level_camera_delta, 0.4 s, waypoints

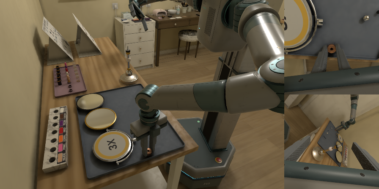R -10 307 1259, 20 34 -92, -57 -72 -39, 128. L 27 594 449, 1 100 0, 83 0 56, 24. Base. Camera 614, 0 58 81, 100 0 0

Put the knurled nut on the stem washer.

R500500500500500500500 L498440514500490500476 B500500500
